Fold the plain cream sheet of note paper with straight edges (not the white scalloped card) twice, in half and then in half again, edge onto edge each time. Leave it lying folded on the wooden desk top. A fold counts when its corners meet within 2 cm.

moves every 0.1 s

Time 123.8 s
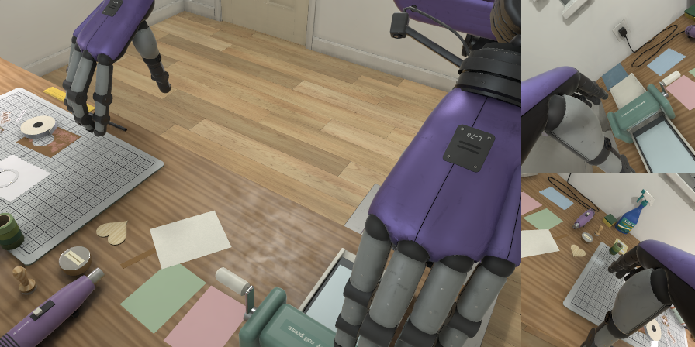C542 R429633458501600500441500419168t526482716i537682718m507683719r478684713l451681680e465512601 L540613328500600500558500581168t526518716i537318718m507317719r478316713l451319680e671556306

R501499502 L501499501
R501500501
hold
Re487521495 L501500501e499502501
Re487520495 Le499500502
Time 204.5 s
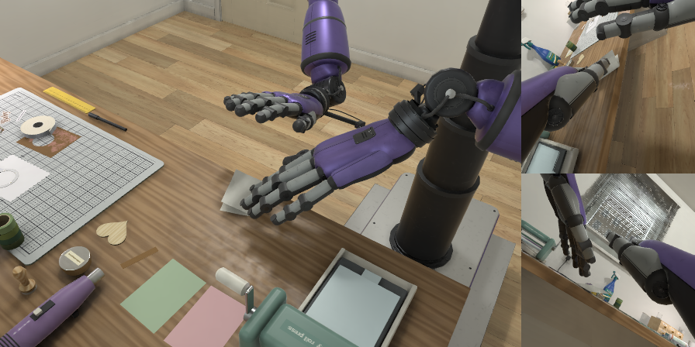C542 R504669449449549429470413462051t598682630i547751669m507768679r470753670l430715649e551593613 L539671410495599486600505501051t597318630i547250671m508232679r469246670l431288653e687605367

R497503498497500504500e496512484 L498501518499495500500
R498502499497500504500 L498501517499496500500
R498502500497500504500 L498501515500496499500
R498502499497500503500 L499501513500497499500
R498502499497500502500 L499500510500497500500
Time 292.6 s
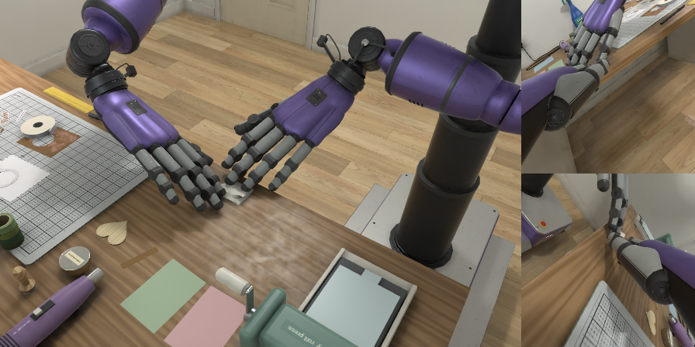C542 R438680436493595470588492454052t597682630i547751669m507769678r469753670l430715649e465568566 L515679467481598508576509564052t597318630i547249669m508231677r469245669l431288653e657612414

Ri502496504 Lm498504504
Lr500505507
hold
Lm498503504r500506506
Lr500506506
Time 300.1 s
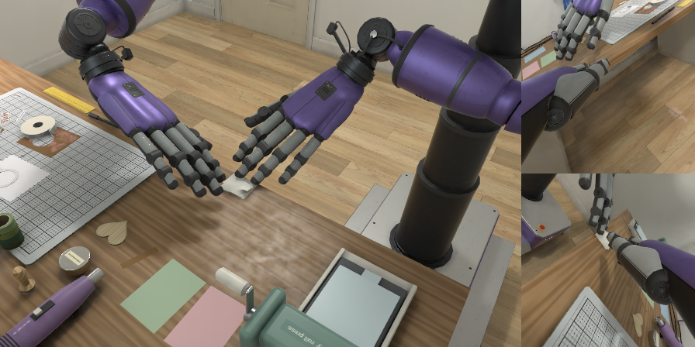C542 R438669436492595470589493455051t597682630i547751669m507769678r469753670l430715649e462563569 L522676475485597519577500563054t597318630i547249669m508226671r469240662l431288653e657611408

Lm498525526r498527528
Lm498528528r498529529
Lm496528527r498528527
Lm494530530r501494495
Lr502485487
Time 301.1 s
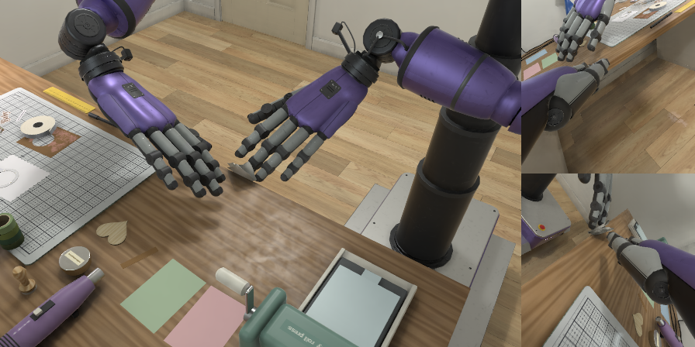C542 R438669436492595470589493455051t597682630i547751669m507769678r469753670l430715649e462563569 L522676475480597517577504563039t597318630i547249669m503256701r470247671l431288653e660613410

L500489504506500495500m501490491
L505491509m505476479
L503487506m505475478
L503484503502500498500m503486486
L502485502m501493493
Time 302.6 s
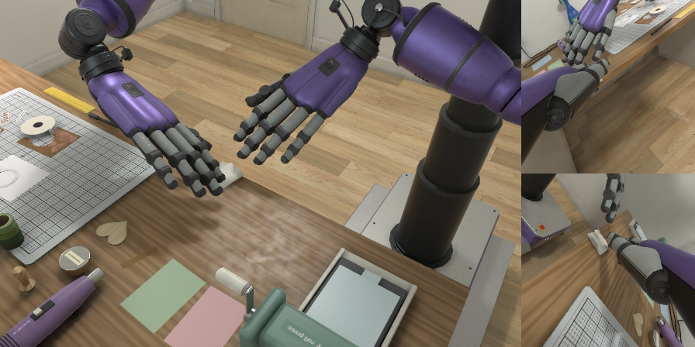C542 R438669436492595471589493454051t597682630i547751669m507769678r469753670l430715649e462563570 L523663476486598516578501562052t597318630i547249669m507231678r470247670l431288653e655611410

R499497517500505500500 L516502477496508500500
R500497519501505499500 L517502474496509499500e513495460
R500498520501505499500 L517502471496509499500
R500498520501505499500 L516502468495510499500e513490454
R502499522501506499500 L517502466495511498500
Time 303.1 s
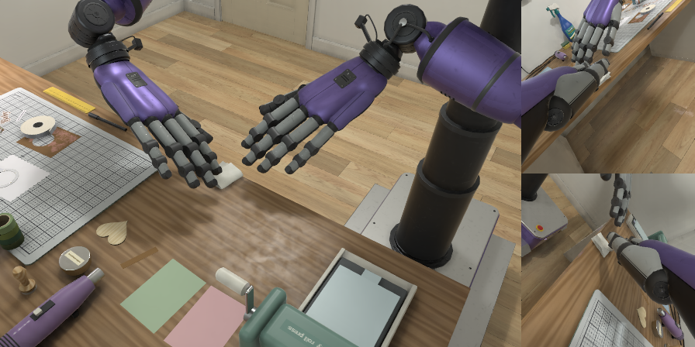C542 R437668446490596473583493445051t597682630i547751669m508769678r469753670l430715649e463556580 L532665461487599510588506547052t597318630i547249669m507231678r470247670l431288653e663609391

R502497521501506499500 L516501463495511498500
R503499523501506499500e500492508 L515502463495512498500e512483451
R504500523501507499500 L514502463494512498500
R504501524501507499500 L513501462494512498500
R505500524501507499500 L513501462494512498500e511475454
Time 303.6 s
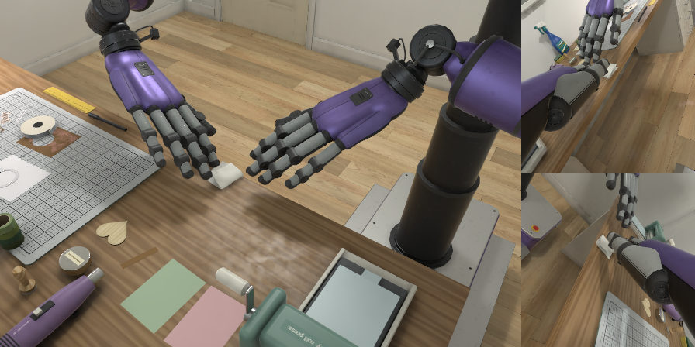C542 R439667457488596477575493434051t597682630i547751669m507769678r469753670l430715649e463546592 L540666440491600501596509525052t597318630i547249669m507231678r470247670l431288653e671601367

R506500524501507499500 L511502461494512498500
R507500523502507498500 L509502460494512498500
R507501523502506498500 L508501460495511498500
R506502523502506499500 L506500462495511498500e507469462
R507503523501506499500 L504501463495510499500
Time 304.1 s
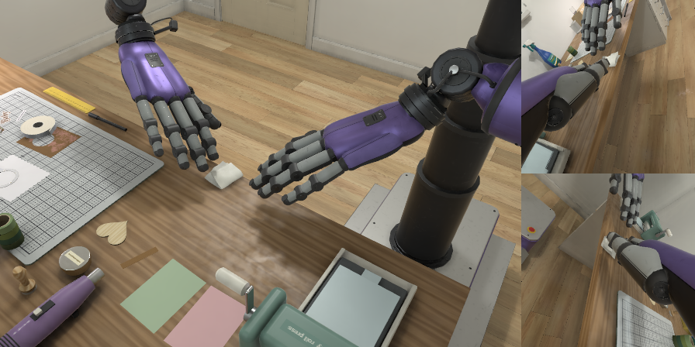C542 R441668469486597481564494423051t597682630i547751669m508769678r469753670l430715649e463533600 L544667419492599491600508500052t597318630i547249669m507231678r470247670l431288653e677587346

R508504521501506499500 L502501464495510499500
R508503520502505499500 L502503465496509499500e503471472
R508502518502505499500 L501502467496508499500
R507502517502505499500 L500501472497507499500
R506502516501504499500 L499500477498506500500
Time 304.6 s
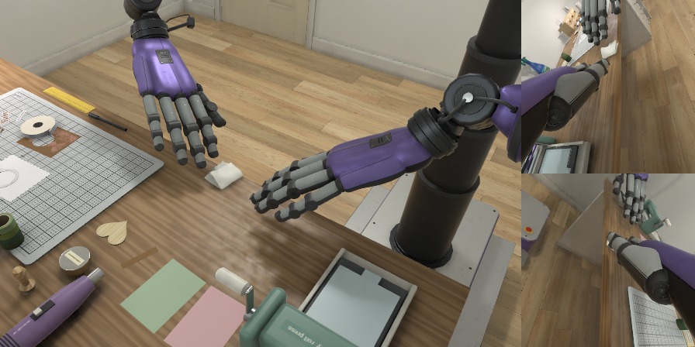C542 R445670478486598485553495416051t597682630i547751669m508769678r469753670l430715649e462522603 L544668400491598483598505481052t597318630i547249669m507231678r470247670l431288653e679574333

R504500510 L500500487499503500500
R502499506 L501499496
R501498504501499500500
hold
hold
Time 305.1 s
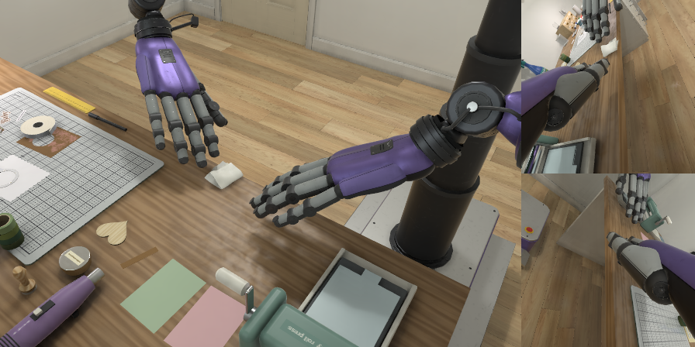C542 R446671480486598486552495415051t597682630i547751669m508769678r469753670l430715649e462520604 L544668397491598483597505478052t597318630i547249669m507231678r470247670l431288653e680571331

hold
hold
hold
R501497504
hold
hold
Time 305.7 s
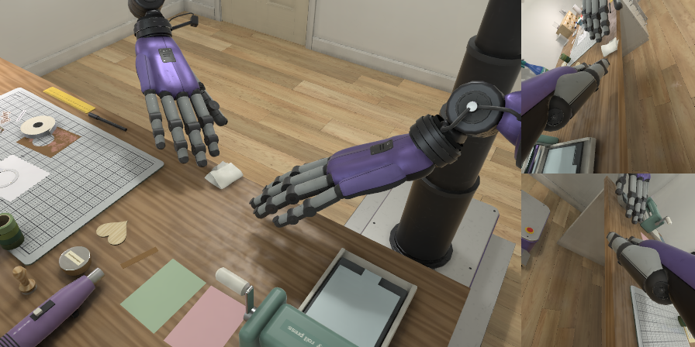C542 R446670480486598486552495415051t597682630i547751669m508769678r469753670l430715649e462520604 L544668397491598483597505478052t597318630i547249669m507231678r470247670l431288653e680571331

hold
hold
R504496503500501500500
R508495502500502500500
R510495502500503500500
R511495503499503500500
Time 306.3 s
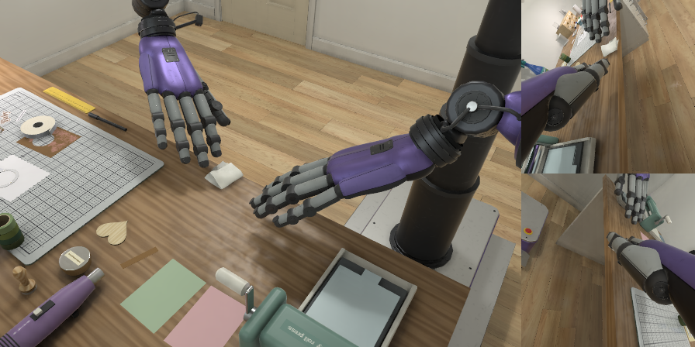C542 R448670479485598487550496413051t597682630i547751669m508769678r469753670l430715649e461517603 L544668397491598483597505478052t597318630i547249669m507231678r470247670l431288653e680571331

R511495503499503500500
R512497502499503499500
R512497502499503499500
R511498502499503500500
R512500502499503500500
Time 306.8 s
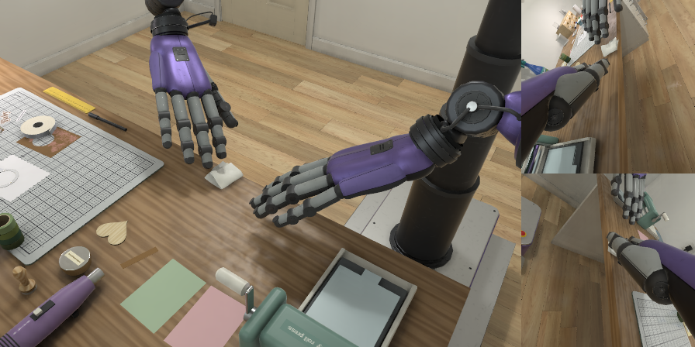C542 R454669479484598488543496410051t597682630i547751669m508769678r469753670l430715649e460513602 L544668397491598483597505478052t597318630i547249669m507231678r470247670l431288653e680571331

R514503501499503499500
R511506502
R508508501499501500500
R503510502
R500510503
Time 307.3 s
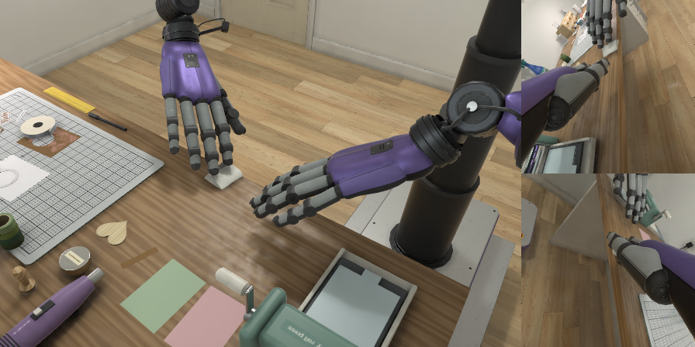C542 R459673479484598488540496408051t597682630i547751669m508769678r469753670l430715649e461517602 L544668397491598483597505478052t597318630i547249669m507231678r470247670l431288653e680571331

R498509504
R498509504
R498508504
R499507504e504520499
R498504504
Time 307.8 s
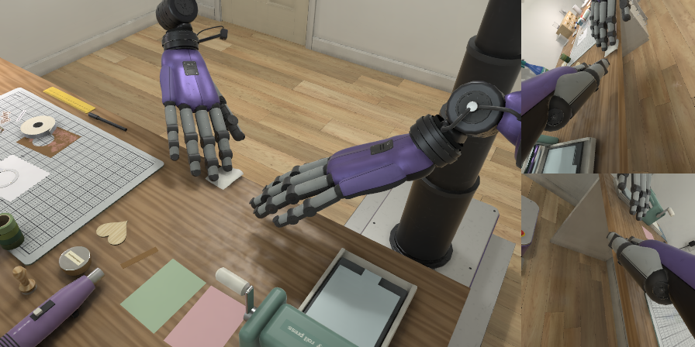C542 R458678479485598488540495409052t597682630i547751669m507769678r469753670l430715649e463524604 L544668397491598483597505478052t597318630i547249669m507231678r470247670l431288653e680572331

R499503503m500499501
R499503503500500500500
R500503504i499500501
Rm500498502 L500500501
Rm501498502
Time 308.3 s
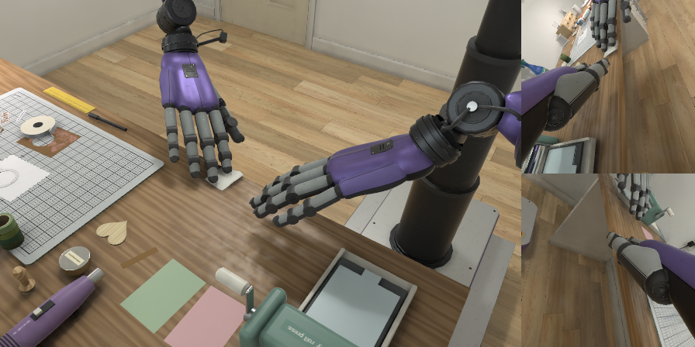C542 R458680478485598486540493409053t597682630i547752668m507770677r469753670l430715649e465527605 L544668397491598483597505478052t597318630i547249669m507231678r470247670l431288653e680572331

R499501505i500499502
Ri500498502m501498503
hold
Rm501497503
R499501504i499498503
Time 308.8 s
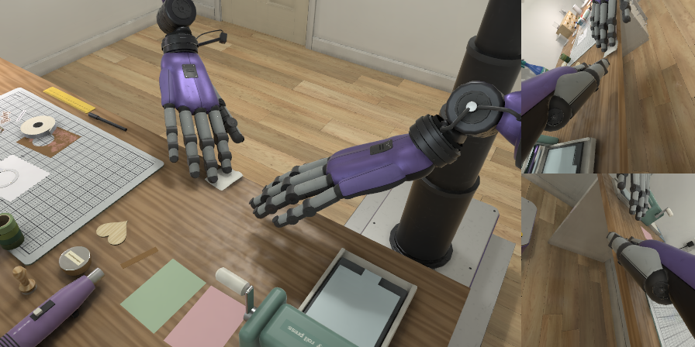C542 R458680478485598486540493409052t597682630i547752669m507769678r469753670l430715649e465527605 L544668397491598483597505478052t597318630i547249669m507231678r470247670l431288653e680572331

R498501502502499501500m502497503 L500500501
R497501499 L499501501
R497502498502499501500 L498501501
R497502497502499501500i499498502 L498501501
R496501497 L498501501
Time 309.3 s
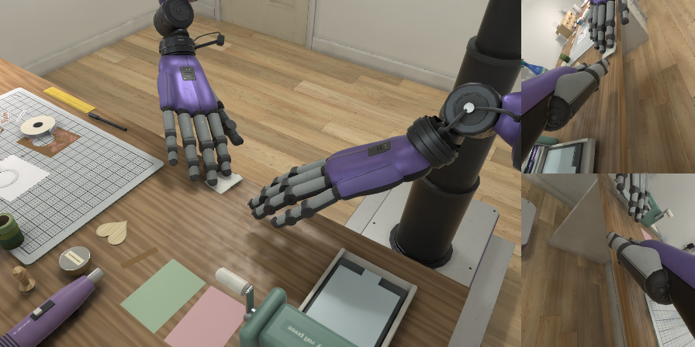C542 R457680475486598485542492410052t597682630i547751669m507768678r469753670l430715649e465531604 L543669397491598483597505478052t597318630i547249669m507231678r470247670l431288653e679572331

R496501496503499501500 L497501501499500500500
R495501494i499498502e496514486 L497501500e492495500
R496501494502499501500 L497501500
R496501494502498502500 L496501500
R498501494 L497501502
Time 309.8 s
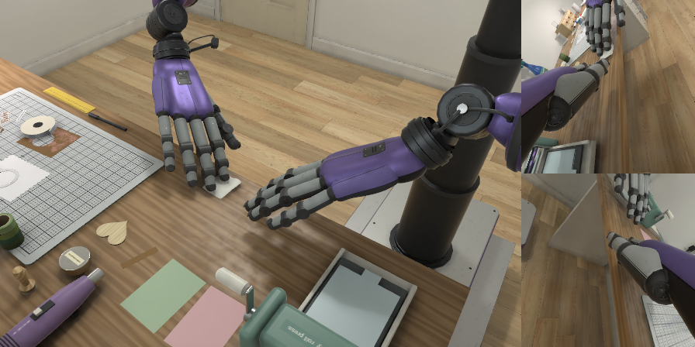C542 R455680470487598484545492411051t597682630i547751670m508768679r469753670l430715649e465535602 L541669396491598482597504478052t597318630i547249669m507231678r470247670l431288653e677571332

R498501493503499502500 L496500501
R498501493503498502500 L496500500
R497501493502498502500 L496501501
R498501493502498501500 L496500501
R499501492 L497500502
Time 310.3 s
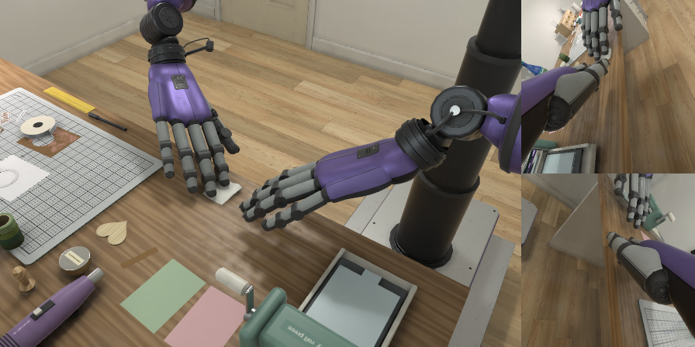C542 R454680464487598484548492413051t597682630i547751670m508768679r469753670l430715649e465539599 L539670396492598482597504478052t597318630i547249669m507231678r470247670l431288653e675572333

R500501491503499502500m501499502 L497500501
R500501492502498502500 L498501501
R500501493502498502500 L498500501
R500501494 L498500501
R500501494502499502500i499499501 L498500501
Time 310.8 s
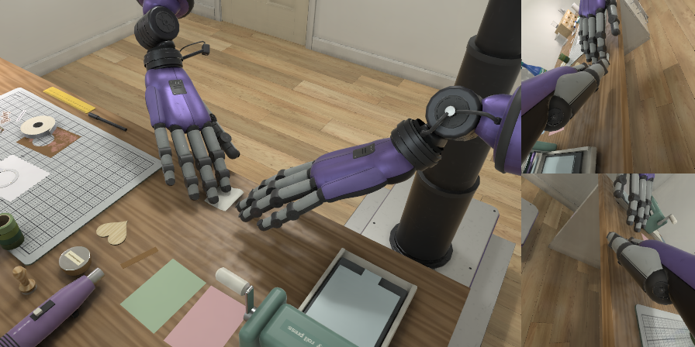C542 R454680459487598484551492414052t597682630i546751670m508769678r469753670l430715649e465544596 L537670397491598482597505478052t597318630i547249669m507231678r470247670l431288653e673572333

R499501494502498502500 L498500500
R499501495m501498502 L498500500
R500501496502499502500i500499501 L498500500
L500500501
hold
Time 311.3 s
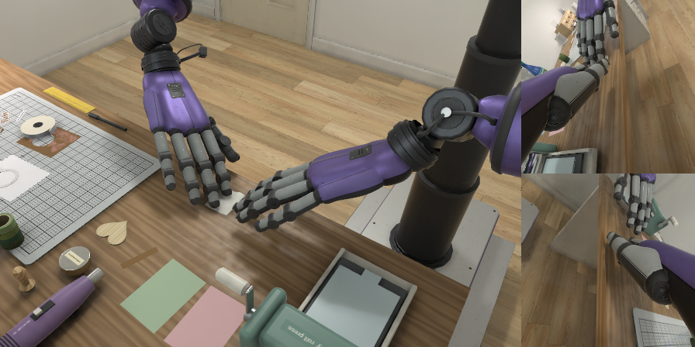C542 R454680455487598483553493415051t597682630i546751670m508768679r469753670l430715649e465547594 L536671396491598482597505478052t597318630i547249669m507231678r470247670l431288653e672572334

hold
hold
L500500504
Rm500498501 L498500507
L497501510
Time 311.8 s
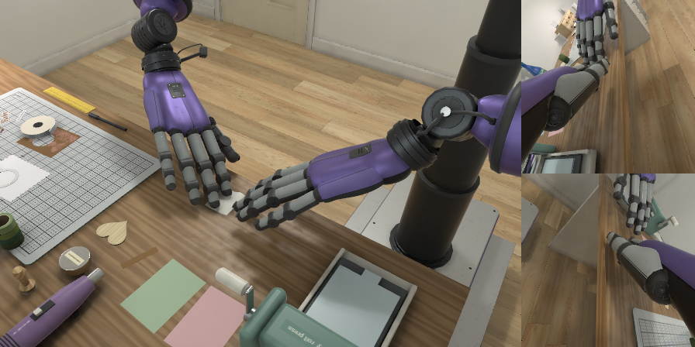C542 R454680455487598483553493415051t597682630i546751670m508768679r469753670l430715649e465547594 L535671397491598482597505478052t597318630i547249669m507231678r470247670l431288653e672572334

L497502511500499499500
Ri500500501 L497503511
L496503511e489501505
Ri501499501 L497505510
L497506510
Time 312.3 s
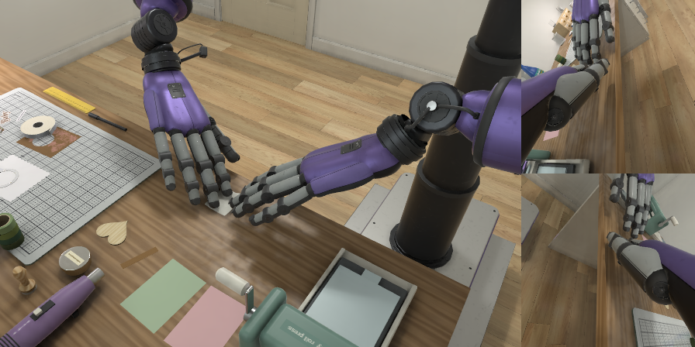C542 R454680455487598484553493415052t597682630i547752669m507768678r469753670l430715649e465547594 L533673403493598482598504479052t597318630i547249669m507231678r470247670l431288653e667575338

L497506508
Rm501499502 L497506507
Ri500498502 L497507506
L497508505
Rm501499502 L498507503
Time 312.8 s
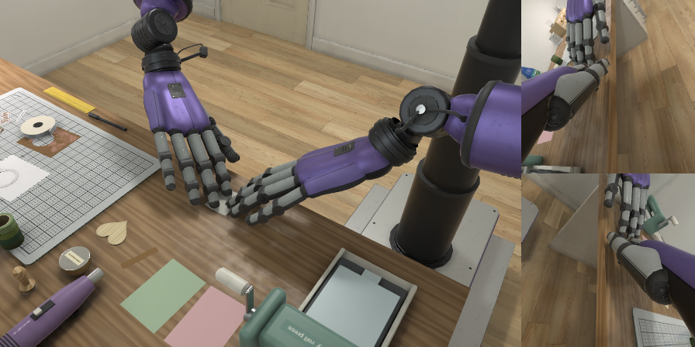C542 R454680455487598484553493415052t597682630i547751669m508768678r469753670l430715649e465547594 L531677406493598482598503479052t597318630i547249669m507231678r470247670l431288653e665578342

L499506502
L499505502
Rm501498502 L500504502
R500497502 L501504501i499500500m501501500e494497500
R500491503 L501504501499500499500
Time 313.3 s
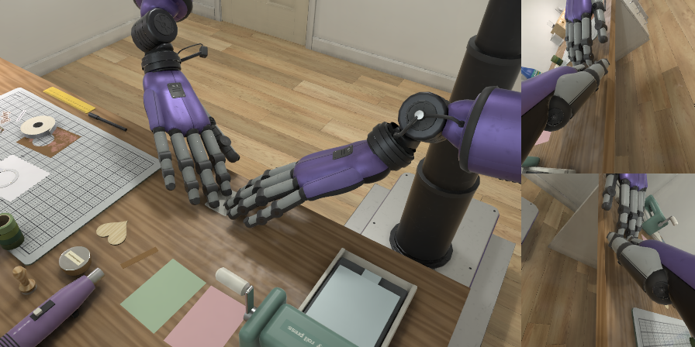C542 R454679455487598484553493415051t597682630i547750670m508768679r469753670l430715649e465546595 L530679407491598483598505479052t597318630i547249669m507231677r470247670l431288654e666579343

R499487503
R498486504i500501499 L502503501i500500501m502502502
R494487507m499501499 Lm502502503
R491488510
R488489513 L501502500i499501502m502503504
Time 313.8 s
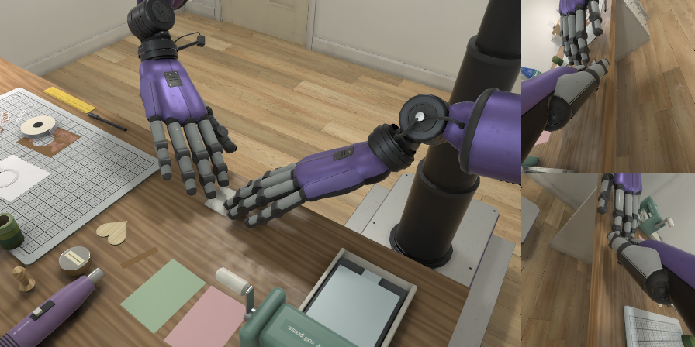C542 R452673458486598485553495415051t597682630i547751670m508768679r469753670l430715649e463539596 L530680407490598482598506479053t597318630i547248668m507230677r470247670l431288654e667580343

R486490514 L501503500i499502502
R485492516m500500499 Lm502503504
R484494516 L502503500i499502502
R485495515e498502495 L502504500i499502503m503503504
R486495514
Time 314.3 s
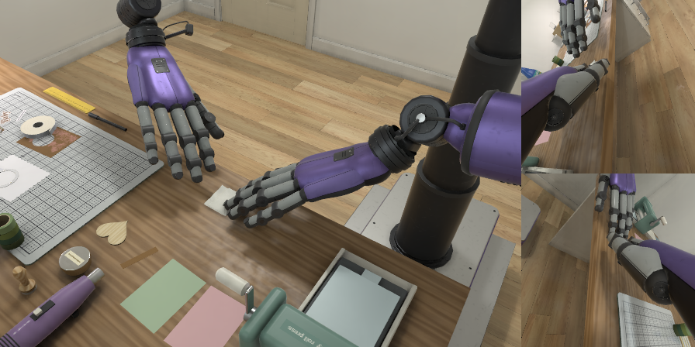C542 R444669465486598484553494415051t597682630i547751669m508768678r469753670l430715649e462531599 L530680407489598482598507479053t597318630i547248668m507230677r470247670l431288654e667580343

R487496514 L502504500m503504505
R488498515
R489499513 L502505501i499503503
R491498511
R495499508 Lm503504504
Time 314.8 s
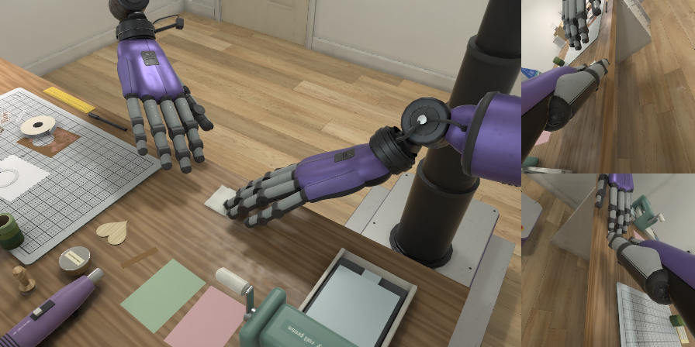C542 R438667470486598484553494415051t597682630i547751670m508768678r469753670l430715649e462528600 L530680407488598483597508479052t597318630i547249669m507231678r470247670l431288654e668581344

hold
hold
Lm503504505
hold
L502507500m503505505
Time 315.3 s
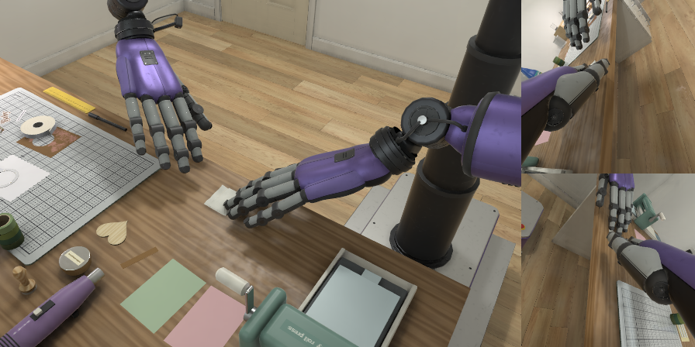C542 R437667471486598485553495415051t597682630i547751670m508768678r469753670l430715649e462527600 L530680407488598483597508479052t597318630i547249669m508231678r470247670l431288654e668581344

L502508501
L503509501
L503509500
L503509500i500503503
L503509500
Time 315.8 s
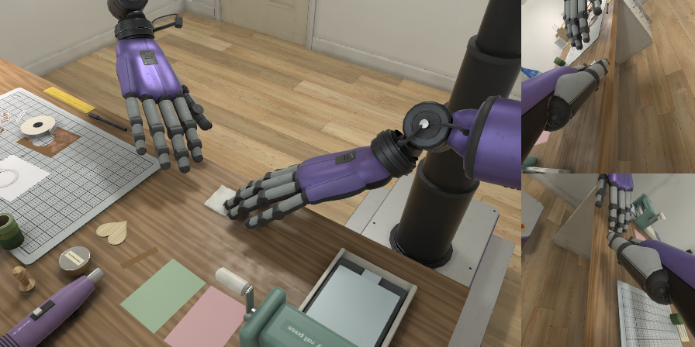C542 R437667471486598485553495415051t597682630i547751670m508768678r469753670l430715649e462527600 L529682407486598483597510479052t597318630i546248668m508231677r470247670l431288654e670582344

L503509500i500504504
L503509500m503506507
L503510500i500504505
L503510500
L503510500
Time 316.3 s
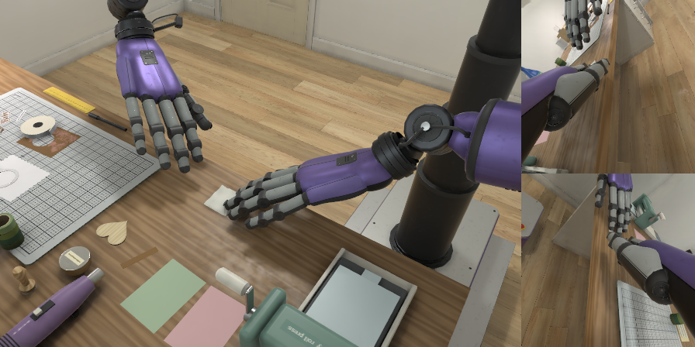C542 R437667471486598485553495415051t597682630i547751670m508768678r469753670l430715649e462527600 L529682407485597484597512479053t597318630i547248668m508231677r470247670l431288654e671583345

L503511500i500505506
Lm503507508
L503511500
L503511500
L504512500i500506506
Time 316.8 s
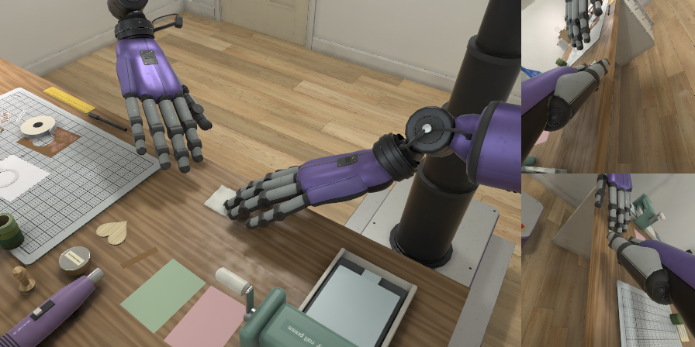C542 R437667471486598485553495415051t597682630i547751670m508768678r469753670l430715649e462527600 L529683407484597484597513479052t597318630i546248668m507231678r470247670l431288654e672584345

hold
Li501506507m503507508
hold
hold
L503507500m503508509
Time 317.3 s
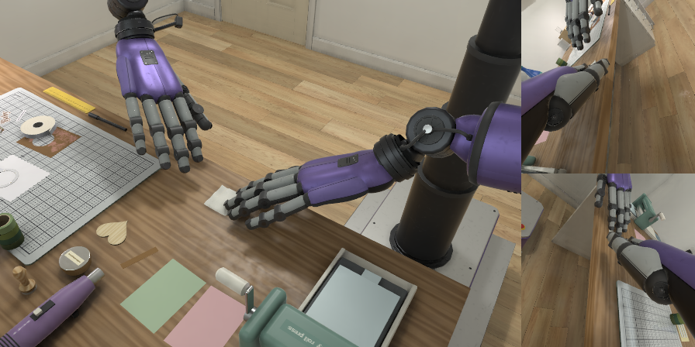C542 R437667471486598485553495415051t597682630i547751670m508768678r469753670l430715649e462527600 L529683407483597484597513480053t597318630i546248668m507231678r470247670l431288654e672584345

L503504500i501507508
L503501500
L504499500498500491500
L504497501
L503495501i500504504
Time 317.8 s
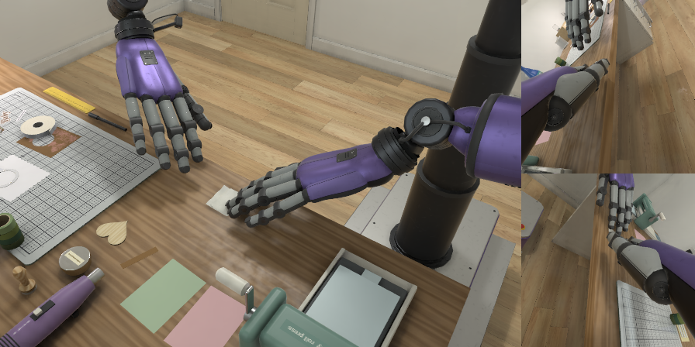C542 R437667471486598485553495415051t597682630i547751670m508768678r469753670l430715649e462527600 L530680407487598483597509480048t597318630i547252674m508235682r470247670l431288654e670582344

L502494501m502504504
L501493500i500501500m501502502
L500493499i500499498m500501500
L500493497i499496496m500499499
L498495495i499495496m499498498
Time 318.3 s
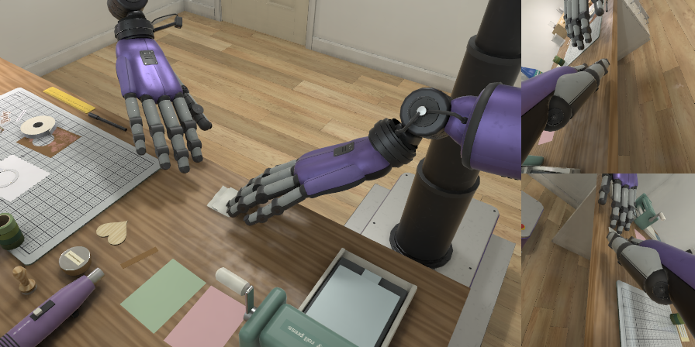C542 R437667471486598486553495415051t597682630i547751670m508768678r469753670l430715649e462527600 L530676405491598482598505479048t597318630i547251672m510236683r470247670l431288654e667579342

L497497495i499497497m499496496
L498499497m498497496
Li500500499m499497497
hold
hold
L501497501e496495497
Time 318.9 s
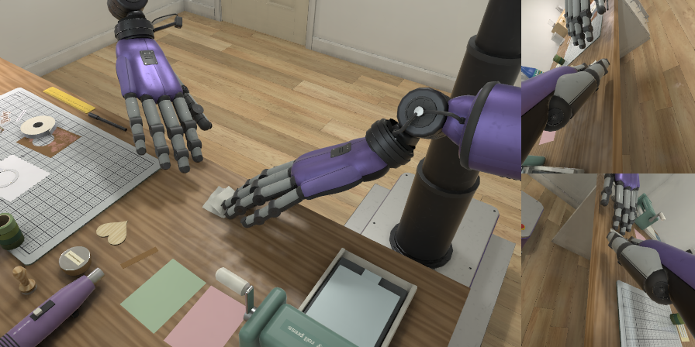C542 R437667471486598485553495415051t597682630i547751670m508768678r469753670l430715649e462527600 L529676404492598482598504480052t597318630i547249669m508231679r470247670l431288654e665577342

L500496501
L497496500499499500500
L495499500499498500500
L496503501
L499508501
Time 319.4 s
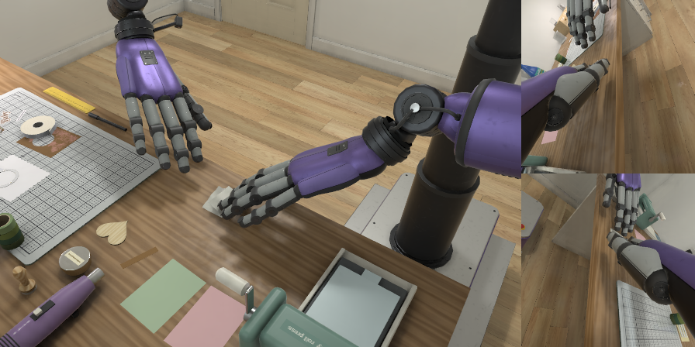C542 R437667471486598485553495415051t597682630i547751670m508768678r469753670l430715649e462527600 L527675404493598481598504481052t597318630i547249669m508232679r470247670l431288654e664577342

L501509502500500500500
L501508502
L500507501
L501509501
L502511501
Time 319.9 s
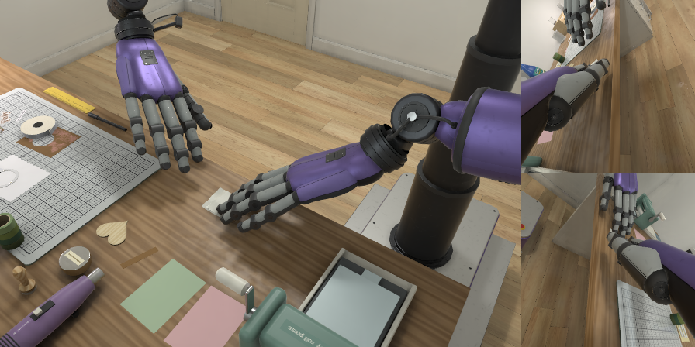C542 R437667471486598485553495415051t597682630i547751670m508768678r469753670l430715649e462527600 L527679404491598482598505482053t597318630i546248668m507230676r470247670l431288654e665580344

L502513500m500503502e493499502
L502515500i501502503m500504503
L503516500m501504504
L504515500i502504505m502505506
L504513500i502506507m503506508
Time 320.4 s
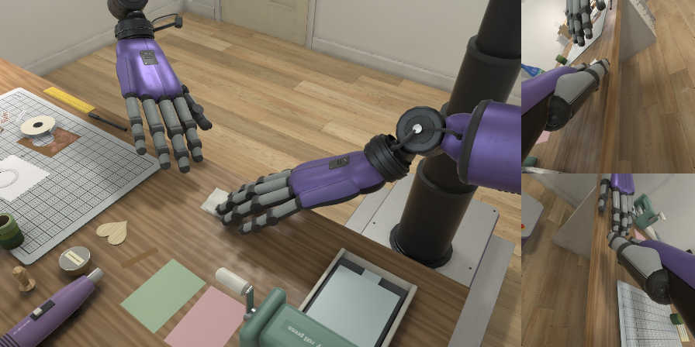C542 R437667471486598485553495415051t597682630i547751670m508768678r469753670l430715649e462527600 L526683404486598483598511482055t597318630i546245664m506228673r470247670l431288654e669583346

L503511500i502507509m503507509
Li502508510m503508510
Li502508510
Li502509510m503508510
Li502509510m503508510
Li502509510m503509510
Li502509510
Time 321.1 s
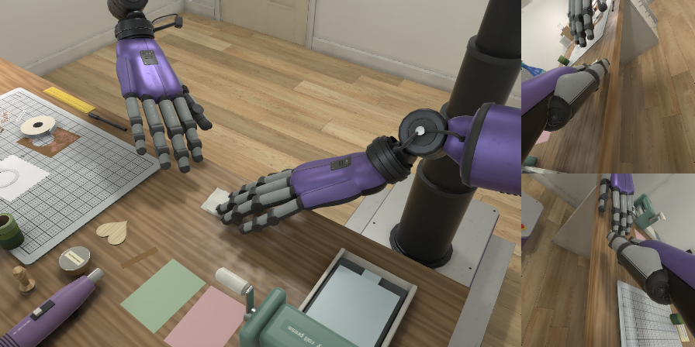C542 R437667471486598485553495415051t597682630i547751670m508768678r469753670l430715649e462527600 L526683405484597484597513482053t597318630i547247667m507230677r470247670l431288654e670584346

Li502509510m503509509
hold
Li502510510
Li502510510
Li502510510m503508509
Li502509511
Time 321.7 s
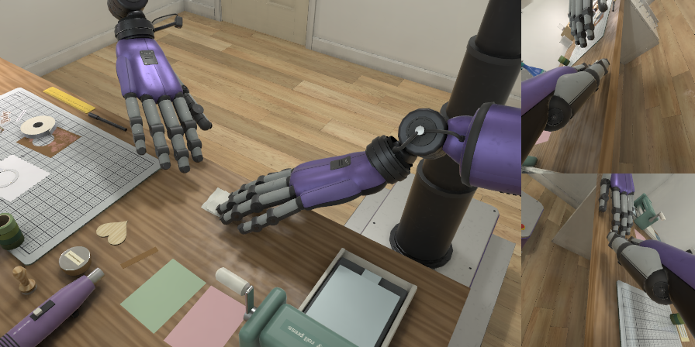C542 R437667471486598485553495415051t597682630i547751670m508768678r469753670l430715649e462527600 L525683405484597484597513482052t597318630i547249668m508232678r470247670l431288654e670584346

Lm503508509
hold
Li501510510
hold
L504511500
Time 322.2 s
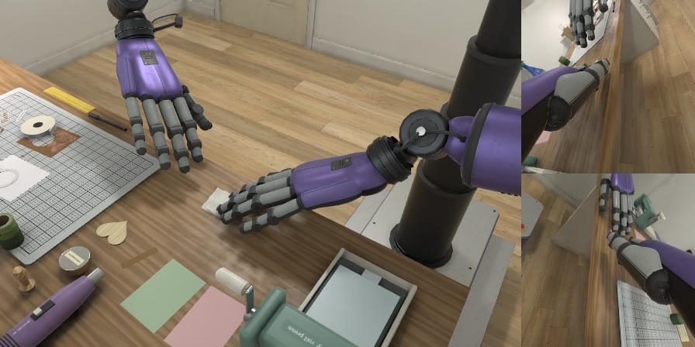C542 R437667471486598485553495415051t597682630i547751670m508768678r469753670l430715649e462527600 L525683405483597484597514482051t597318630i547249669m508232679r470247670l431288654e670585346

L505506499
L505500499
L504495499
L503493500m502505505e472479493
L502491501i500504505m501503503
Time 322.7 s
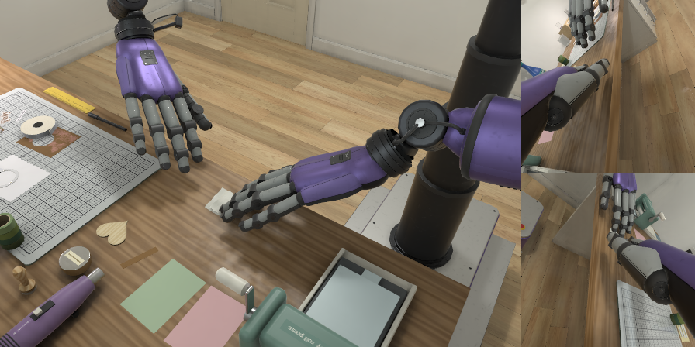C542 R437667471486598486553495415051t597682630i547751670m508768678r469753670l430715649e462527600 L527679404487598483598510482046t597318630i548255675m509236684r470247670l431288654e668582344

L501489501i500502502m501501501
L501489500i499499499m500499499
L501490499i499496496m499497497
Li499494493m498495495
Li500495494m498496495
